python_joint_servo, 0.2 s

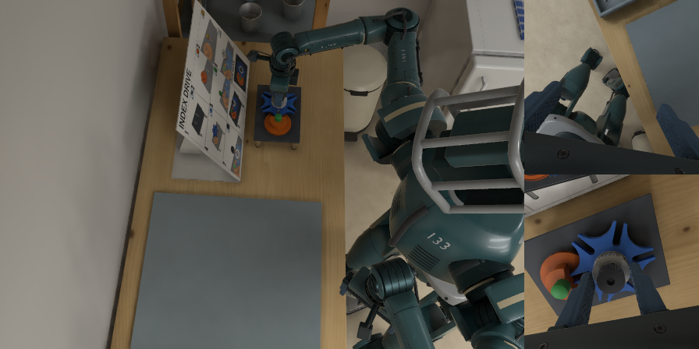R joints 101 121 -104 115 -97 88 -156, 205 -551 104, 0 0 -100, -49 -87 0, 41. L joints 115 41 -83 132 -60 94 -57, 273 117 289, 0 0 -100, 50 -87 0, 110. Torso joints 431. Base. Camera 606 316 1460, -18 -42 -89, -94 34 3
right.servo_j([1.758, 2.120, -1.816, 2.014, -1.694, 1.534, -2.719])
right.gripper.move(0.041)
left.servo_j([2.006, 0.710, -1.441, 2.297, -1.046, 1.646, -0.987])
left.gripper.move(0.110)
torso.move(0.431)
base.move(0.000, 0.000, 0.000)

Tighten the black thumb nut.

right.gripper.move(0.038)
